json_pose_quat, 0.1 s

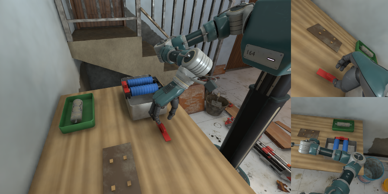R 478 31 78, 0 1 -100, 100 1 0, 30, tips 14 24 124, 24 70 126, 6 69 125, -10 41 66, -21 39 60. Camera 646 363 432, -23 -79 -57, -96 29 -1
{"arm": {"position": [0.478, 0.031, 0.078], "rotation": [0.001, -0.704, -0.710, -0.005], "gripper": 0.030, "thumb": [0.014, 0.024, 0.124], "index": [0.024, 0.070, 0.126], "middle": [0.006, 0.069, 0.125], "ring": [-0.010, 0.041, 0.066], "little": [-0.021, 0.039, 0.060]}}

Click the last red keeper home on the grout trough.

{"arm": {"position": [0.478, 0.032, 0.074], "rotation": [0.003, -0.702, -0.712, -0.003], "thumb": [0.015, 0.024, 0.124], "ring": [-0.010, 0.040, 0.065]}}
